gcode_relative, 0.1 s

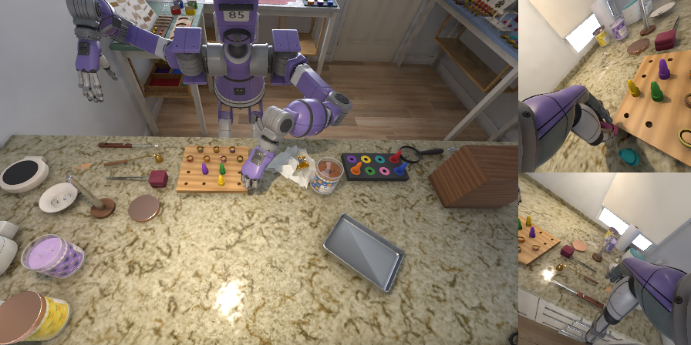R 297 -437 207, 0 0 -100, 99 -12 0, 96, tips 15 -12 123, 21 106 124, 4 106 125, -13 107 122. L 587 38 54, 0 0 -100, -79 61 0, 8, tips 16 -32 124, 24 -55 125, 7 -56 126, -10 -40 63. Base. Camera 1003 16 694, -57 6 -82, 5 100 4

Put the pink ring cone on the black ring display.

T2 G91 G1 X-0.2 Y6.3 Z20.7 A0.0 B0.0 C1.4 S0.0
T2 M100 (ring) 0.0 -0.1 -1.3
